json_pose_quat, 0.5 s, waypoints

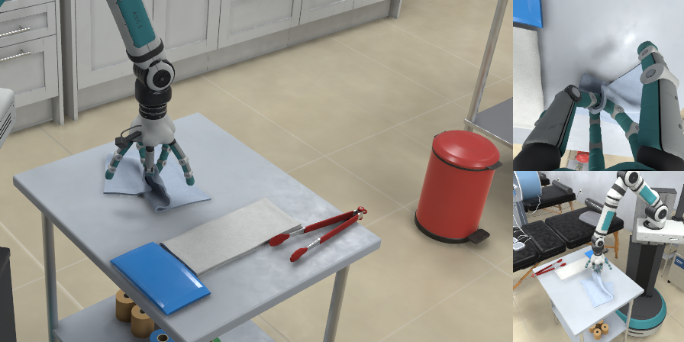R 309 -359 93, 0 0 -100, 100 6 0, 5, tips 0 -8 141, 89 -29 145, 6 9 143, -12 5 143, -89 -29 145. Camera -1278 -594 1179, 83 0 -55, 6 -99 9
{"arm": {"position": [0.309, -0.359, 0.093], "rotation": [0.001, 0.686, 0.728, -0.001], "gripper": 0.005, "thumb": [0.000, -0.008, 0.141], "index": [0.089, -0.029, 0.145], "middle": [0.006, 0.009, 0.143], "ring": [-0.012, 0.005, 0.143], "little": [-0.089, -0.029, 0.145]}}

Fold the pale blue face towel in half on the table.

{"arm": {"position": [0.269, -0.299, 0.101], "rotation": [-0.002, 0.613, 0.790, -0.002], "gripper": 0.000, "thumb": [0.000, 0.007, 0.130], "index": [0.090, -0.029, 0.145], "middle": [-0.004, -0.005, 0.132], "ring": [0.004, -0.005, 0.132], "little": [-0.090, -0.029, 0.145]}}
